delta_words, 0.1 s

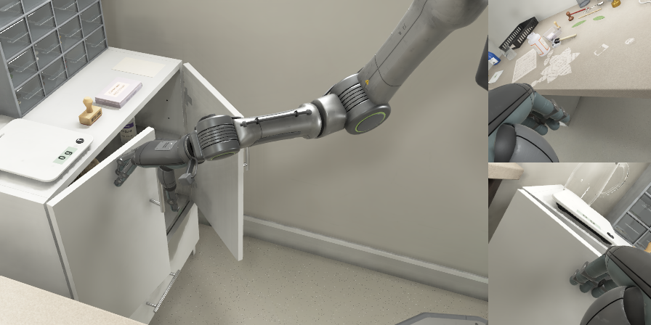R -207 803 904, -24 97 10, -90 -26 35, 114, tips 18 -13 147, 25 124 148, 5 124 149, -15 125 145, -33 123 122. L 15 595 112, 0 100 0, 91 0 42, 114, tips 18 13 147, 25 -124 148, 5 -124 149, -15 -125 145, -33 -123 122. Camera 1540, 0 62 78, 100 -1 0

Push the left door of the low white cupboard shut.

R left 24 away 16 ccw 1t500500500i500500500m500500500r500500500l500500500 L right 0
